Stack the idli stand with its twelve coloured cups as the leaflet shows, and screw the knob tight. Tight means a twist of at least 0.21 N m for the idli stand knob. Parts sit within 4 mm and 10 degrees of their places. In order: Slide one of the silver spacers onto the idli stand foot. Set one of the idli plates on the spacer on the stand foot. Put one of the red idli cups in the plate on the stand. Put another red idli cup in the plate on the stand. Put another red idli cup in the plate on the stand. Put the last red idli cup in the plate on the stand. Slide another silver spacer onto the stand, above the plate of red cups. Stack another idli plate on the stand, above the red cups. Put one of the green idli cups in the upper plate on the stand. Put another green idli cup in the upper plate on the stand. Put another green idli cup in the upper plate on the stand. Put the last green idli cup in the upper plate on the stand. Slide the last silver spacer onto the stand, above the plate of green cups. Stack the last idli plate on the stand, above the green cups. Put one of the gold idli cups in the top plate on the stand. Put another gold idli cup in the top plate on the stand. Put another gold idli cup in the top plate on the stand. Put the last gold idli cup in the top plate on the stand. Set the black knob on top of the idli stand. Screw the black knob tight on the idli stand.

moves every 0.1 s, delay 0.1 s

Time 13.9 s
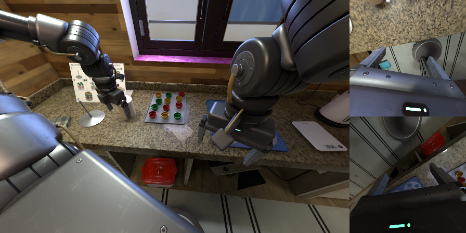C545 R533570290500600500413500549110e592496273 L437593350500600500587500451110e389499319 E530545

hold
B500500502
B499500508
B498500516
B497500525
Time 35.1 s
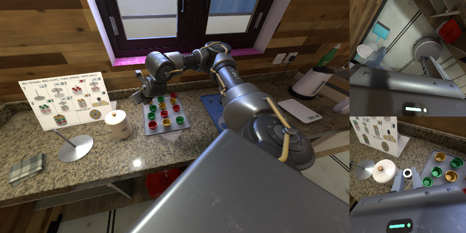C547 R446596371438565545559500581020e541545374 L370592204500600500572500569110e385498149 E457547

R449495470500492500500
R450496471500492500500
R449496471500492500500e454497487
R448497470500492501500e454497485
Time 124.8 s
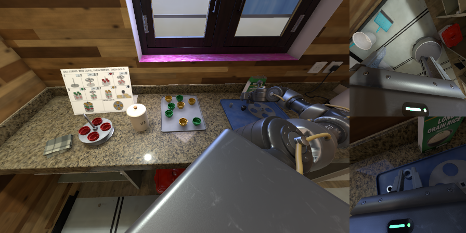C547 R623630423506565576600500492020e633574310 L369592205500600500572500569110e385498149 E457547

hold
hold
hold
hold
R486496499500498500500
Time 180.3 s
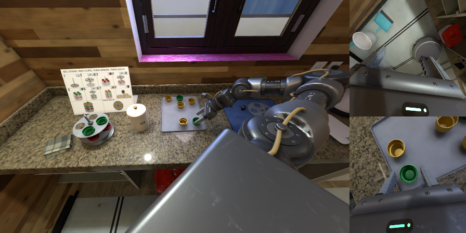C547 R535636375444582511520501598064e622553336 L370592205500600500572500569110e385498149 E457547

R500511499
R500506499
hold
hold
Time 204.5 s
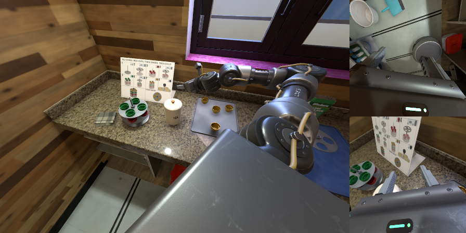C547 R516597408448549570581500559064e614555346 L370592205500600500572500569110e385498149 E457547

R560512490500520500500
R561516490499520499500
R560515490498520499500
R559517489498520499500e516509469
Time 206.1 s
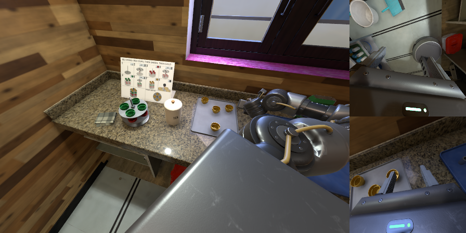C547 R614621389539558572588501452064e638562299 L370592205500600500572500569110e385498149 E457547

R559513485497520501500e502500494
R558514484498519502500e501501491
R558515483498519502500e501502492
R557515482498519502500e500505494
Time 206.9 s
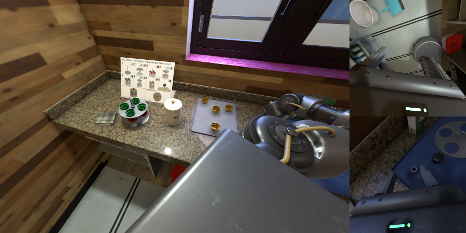C547 R660632376566564540552500415064e639563293 L370592205500600500572500569110e385498149 E457547

R506502498500502500500
hold
hold
hold
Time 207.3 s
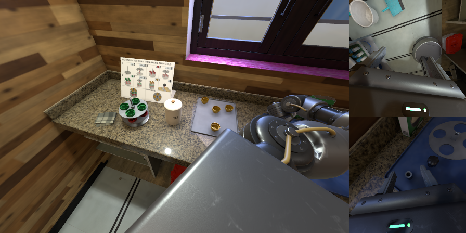C547 R665634375567564537548500412064e639563293 L370592205500600500572500569110e385498149 E457547

R503506503500500500476
R507513505
R506517505
R502517502
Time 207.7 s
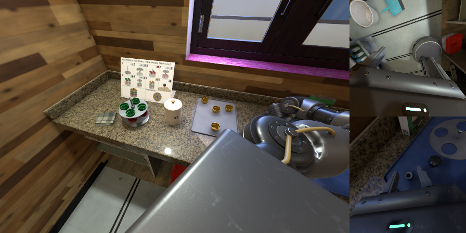C547 R667637376567564537548500412042e639564294 L370592205500600500572500569110e385498149 E457547

R500514500
R500510500
hold
hold
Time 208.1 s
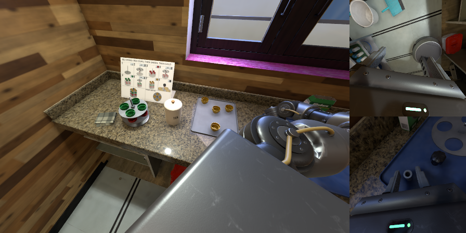C547 R667643377567564537548500412040e638565296 L370592205500600500572500569110e385498149 E457547

hold
R500500499500500500460
hold
hold
hold
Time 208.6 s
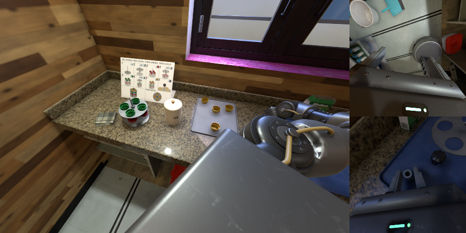C547 R667643376567564537548500412023e638565296 L370592205500600500572500569110e385498149 E457547

hold
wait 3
R500487500e501499495
R499474501500499500500e502495492
R494469502500497500500e501491493
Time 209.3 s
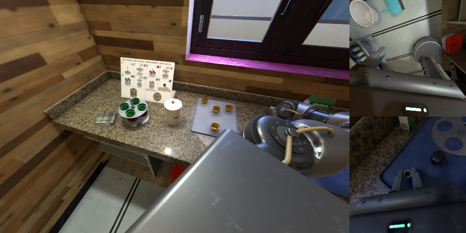C547 R667641376567564537548500412020e639565295 L370592205500600500572500569110e385498149 E457547

R488474504500495500500e501490496
R481482508500494500500e502495499
R478489509500493500500
R485494507500495500500
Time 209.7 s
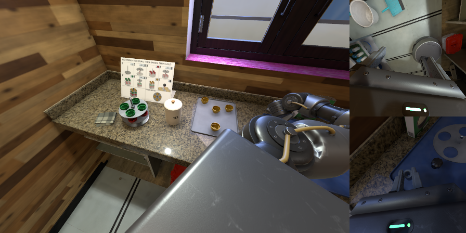C547 R662631378565564541554500416020e639561293 L370592205500600500572500569110e385498149 E457547

R494498503
hold
hold
hold
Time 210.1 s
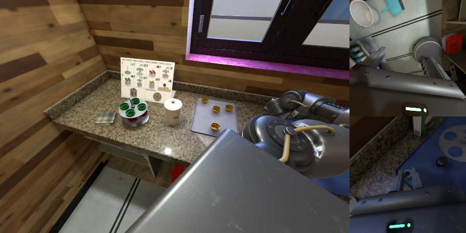C547 R658629380563564544557500418020e639561294 L370592205500600500572500569110e385498149 E457547

R485496506500495500500
R470492513500490500500
R455488517500486500500e499497509
R448486518500484500500e498498511
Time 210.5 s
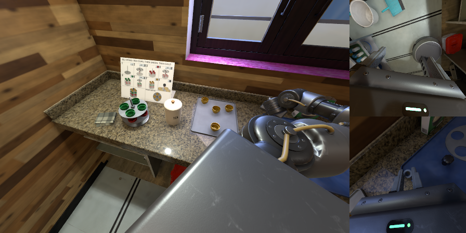C547 R650627383559564549564500424020e639560295 L370592205500600500572500569110e385498149 E457547

R443486518500482500500e499498512
R441488518500481500500e497498515
R440489516500481500500e497498517
R438488514500480500500e496497518
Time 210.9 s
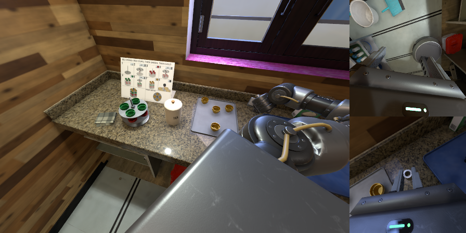C547 R627622390544564563582500442020e638559300 L370592205500600500572500569110e385498149 E457547

R438488511500479500500e497497516
R439489509500479500500e496500516
R440488508500479500500e495501517
R442487507500480500500
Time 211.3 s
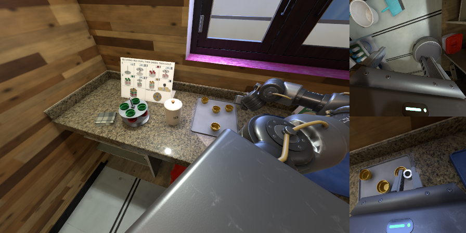C547 R601617394525564573595500468020e637558307 L370592205500600500572500569110e385498149 E457547

R442486506500479501500
R441485506500479501500
R440484506500479500500e489499526
R440485506500480500500e485499530
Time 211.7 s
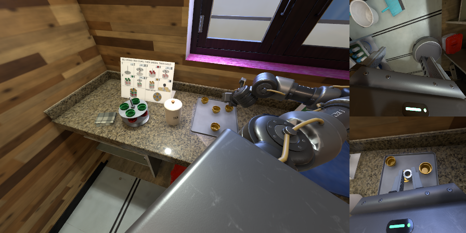C547 R577611397502564577600500497020e634557316 L370592205500600500572500569110e385498149 E457547

R439484506500480500500e485497533
R439484506500480500500e483495534
R438484505500479500500e481496533
R439484505499480501500
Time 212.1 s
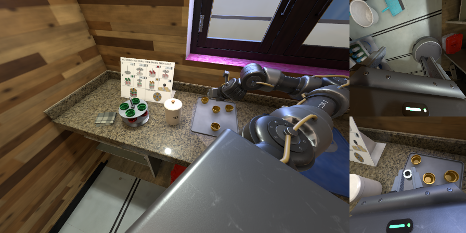C547 R552605399481564574597499526020e627555329 L370592205500600500572500569110e385498149 E457547

R440483504500480501500
R439483504500480500500
R439484503500480500500
R438486502500480500500
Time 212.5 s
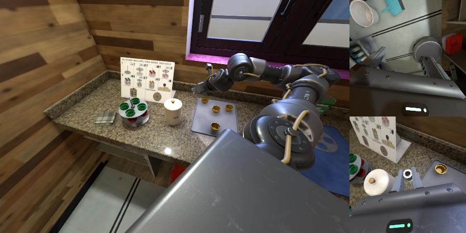C547 R527598400461565565585500552020e617553343 L370592205500600500572500569110e385498149 E457547

R437488500500480501500
R437490497500480501500
R438492494500479501500e466491526
R438494492500479500500
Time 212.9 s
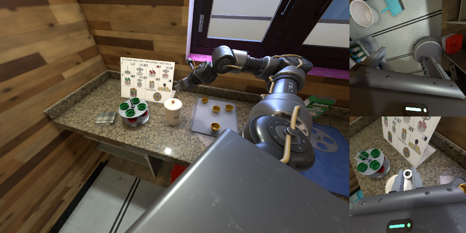C547 R501593399443564551567500574020e604550355 L370592205500600500572500569110e385498149 E457547

R438496491500480500500
R438500490500480500500
R439501488500480501500
R441502485500480501500e456498518
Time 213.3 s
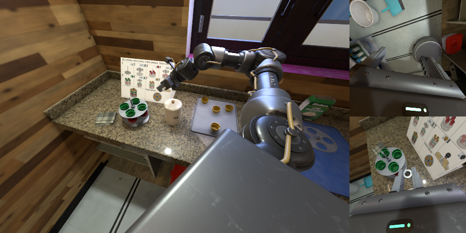C547 R475593395431565533543500590020e587547366 L370592205500600500572500569110e385498149 E457547

R444506484500481500500e455498516
R447508485501482500500e457499513
R457508488500485501500
R469505491500490501500
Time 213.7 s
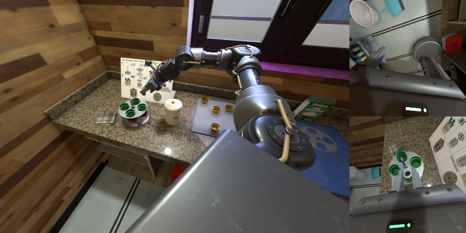C547 R452595389425565513517500599020e568546372 L370592205500600500572500569110e385497149 E457547

R484501495500495500500
hold
hold
hold
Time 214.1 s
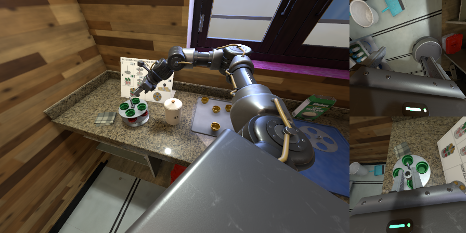C547 R446596387424564508510500599020e560547374 L370592205500600500572500569110e385498149 E457547

hold
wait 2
R501500500
hold
hold
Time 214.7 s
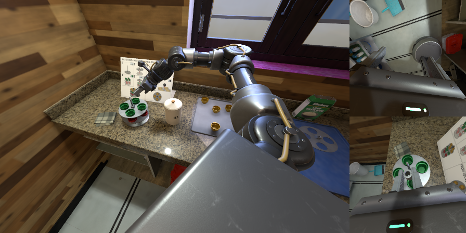C547 R446596387424564508511500599020e561547374 L370592205500600500572500569110e385498149 E457547

hold
R490502501
R480503502
R471504502
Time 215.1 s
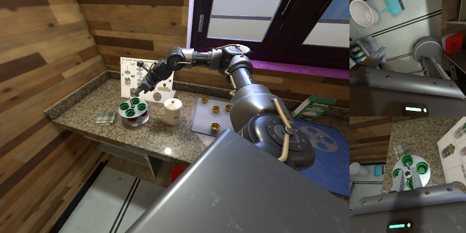C547 R444596387424564508510500599020e559547374 L369591205500600500572500569110e385498149 E457547

R469504502
R477504501
R488504500
R496502500
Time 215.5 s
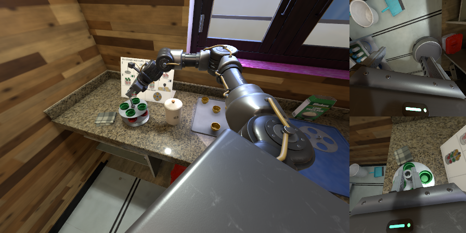C547 R434598388424565508510500599020e549548375 L370592205500600500572500569110e386498149 E457547

hold
hold
hold
R500500500
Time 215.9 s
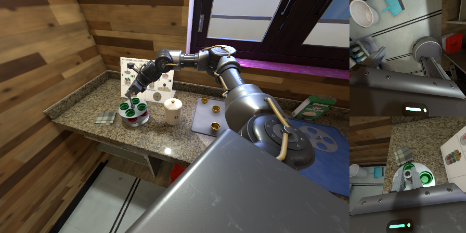C547 R433598388424564508511500599020e547548375 L370592205500600500572500569110e385498149 E457547

R500501501
R500504501
R500507500
R500510500
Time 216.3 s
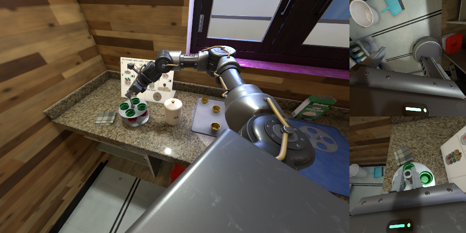C547 R433600388424564508511500599020e547548375 L370592205500600500572500569110e385498149 E457547

R500512501
R500514501
R500517500
R500523499
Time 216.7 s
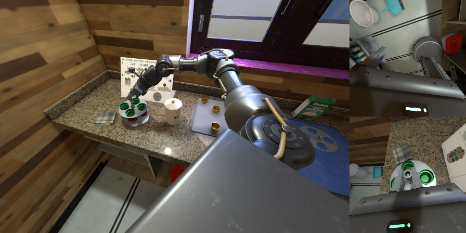C547 R433605388424565508511500599020e547551375 L370592205500600500572500569110e385498149 E457547

R500528499
R499524500
R500515500
R500506500
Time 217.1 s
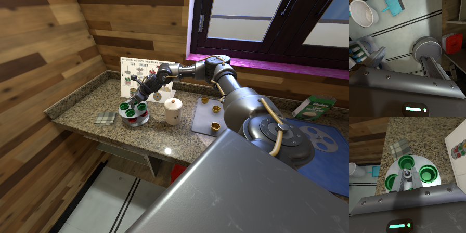C547 R432614388424565508510500599020e546557375 L370592205500600500572500569110e385498149 E457547

hold
R500501500
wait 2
R500501500500500500516
hold
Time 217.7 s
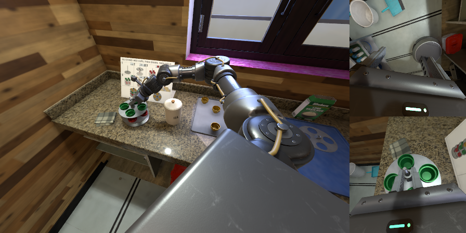C547 R432615388424564508511500599020e546558375 L370592205500600500572500569110e385498149 E457547

hold
hold
hold
hold
hold
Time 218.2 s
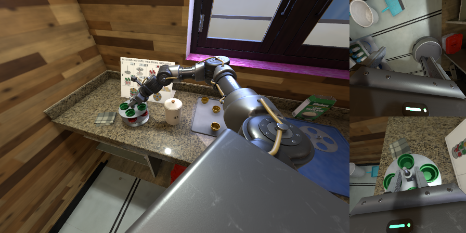C547 R432616388424564508511500599036e546558375 L370592205500600500572500569110e385498149 E457547

R510492499500500500504
R520483498
R529477500500503500500
R533478502500506500500e533485498
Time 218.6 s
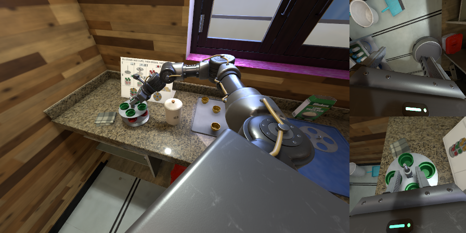C547 R438611388424564509511500599040e551556375 L370592205500600500572500569110e386498149 E457547

R541479509500511501500
R549480516500515501500
R555481519500518501500
R556482518500518501500
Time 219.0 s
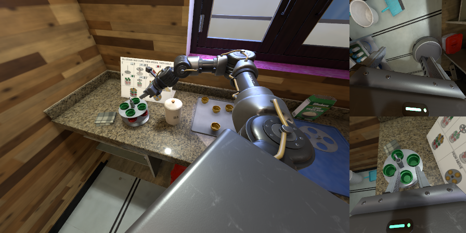C547 R455602393426563522528500596040e567551373 L370591205500600500572500569110e386498149 E457547

R557486517500518501500
R556489516501518501500
R557492515501519501500
R558494513500520501500
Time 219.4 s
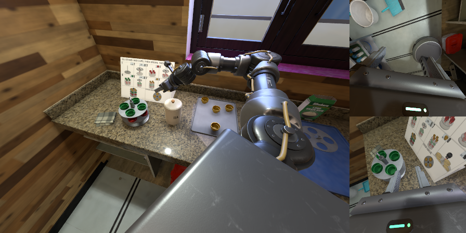C547 R479597400433562541552500585040e585550366 L370591205500600500572500569110e386498149 E457547

R558497511500520500500
R559500509501520500500
R559502507501520500500
R560504505501520500500
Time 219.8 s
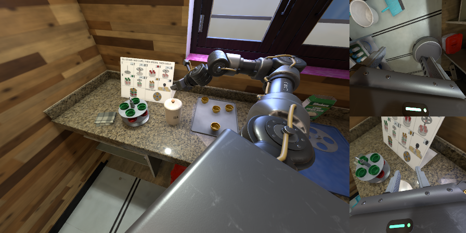C547 R503596404446561559574500567040e601551357 L370591205500600500572500569110e385498149 E457547

R560505503501520500500
R560507501501520500500
R559509500501520500500
R560511500501520500500
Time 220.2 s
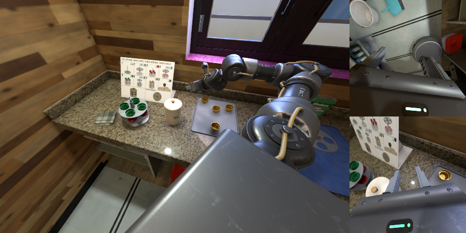C547 R528598405465559572590500544040e613552347 L370591205500600500572500569110e385498149 E457547

R559512499500520500500e520504475
R559511498500520500500
R559510497501520500500
R562512496501520500500
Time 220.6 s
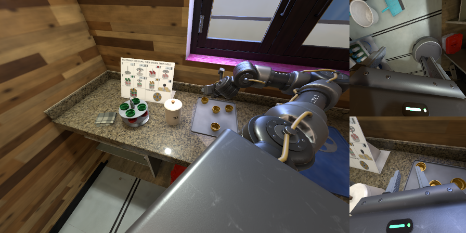C547 R552603405486559580599500517040e622554336 L370592205500600500572500569110e385498149 E457547

R562512495501520500500
R561513494500520500500e514503476
R560514493500519499500
R560514493501520499500
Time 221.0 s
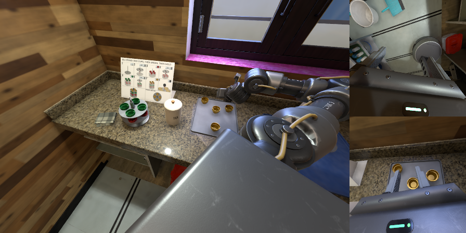C547 R577608403509558581599500489040e629554325 L370592205500600500572500569110e385498149 E457547

R561514491501520500500
R561514489500520500500e508500479
R560513487500520500500e507500482
R559513487500520500500e505499485
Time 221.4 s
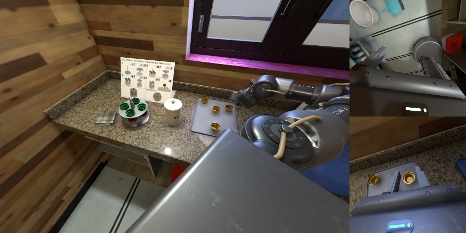C547 R602614399531558576592500462040e634554315 L370592205500600500572500569110e385498149 E457547

R557514487500520500500e504500489
R558514486499520500500e503500491
R558513484499520500500e503500492
R558512483500519500500e503500490
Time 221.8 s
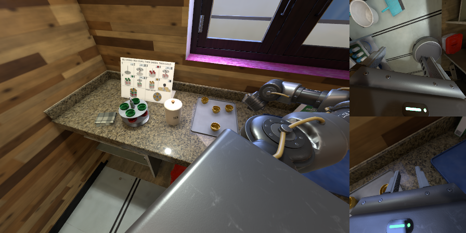C547 R626619394551558564578500437040e636554310 L370592205500600500572500569110e385498149 E457547

R558513483500519500500e502502492
R558514483499520500500e501505496
R556513482499520500500e500506498
R555513480499520500500e500506499
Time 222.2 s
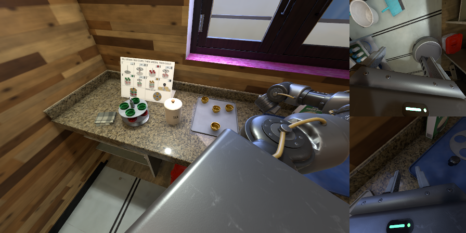C547 R650625387566559547558500418040e637555306 L369592205500600500572500569110e386498149 E457547

R554514478499519501500e500507498
R554513478500519501500e499507500
R554512476500520501500
R553511475500520502500
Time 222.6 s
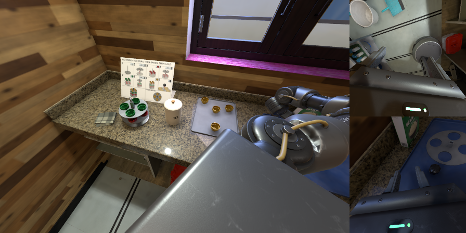C547 R673630378576560527533500406040e637558305 L370592205500600500572500569110e385498149 E457547

R551511474499520502500
R549510473499519502500e496511509
R546508470500520502500e497512508
R543506467500519502500e495511510
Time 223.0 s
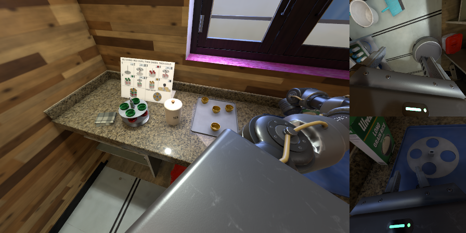C547 R695635367578562504505500400040e636560308 L370592205500600500572500569110e385498149 E457547

R540504466500519502500e494509514
R537503466500518501500e494510514
R528501472501515501500
R520500477500511501500
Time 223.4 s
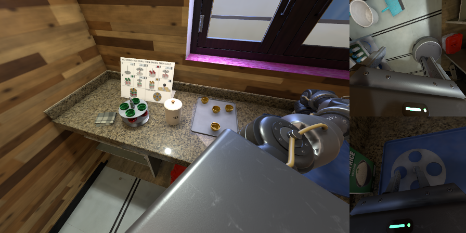C547 R711636353575564483479500402040e634565313 L370592205500600500572500569110e385498149 E457547

R510499488500505500500
R503499496
R500499500
R500500500500500500500
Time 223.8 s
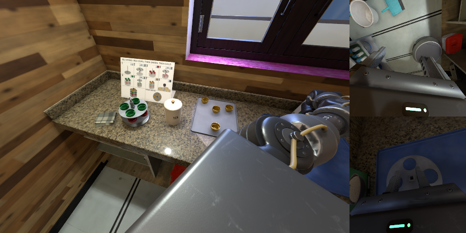C547 R715636349574564479472500404040e633566315 L370592205500600500572500569110e385498149 E457547

R500500501
hold
R498505499
R495515497
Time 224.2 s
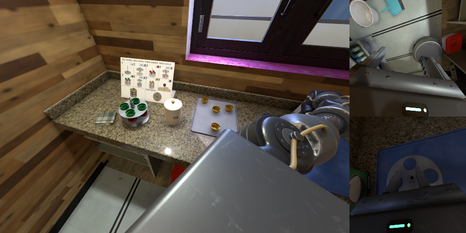C547 R715636349574564479472500404040e633566316 L370592205500600500572500569110e385498149 E457547

R495521496
R497520498
R499515499
Re499508498
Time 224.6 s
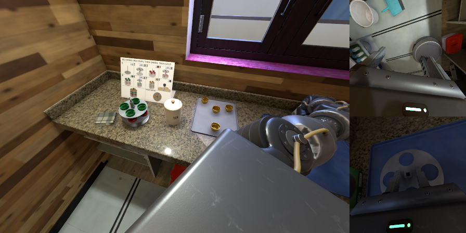C547 R713644348574564479472500404040e632571315 L370592205500600500572500569110e385498149 E457547

hold
hold
hold
hold
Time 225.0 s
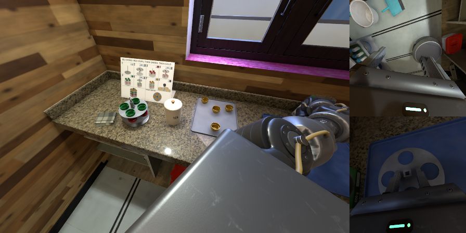C547 R713645348574564479472500404040e632573314 L370592205500600500572500569110e385498149 E457547

hold
R500500500500500500460
hold
hold
hold
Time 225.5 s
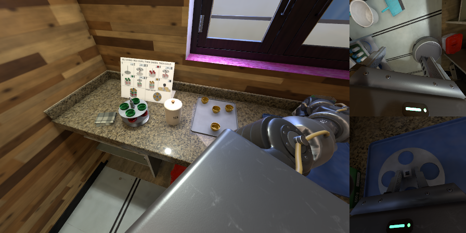C547 R713645348574564479472500404029e632573314 L370592205500600500572500569110e385498149 E457547

hold
hold
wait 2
R501488500
R501477500
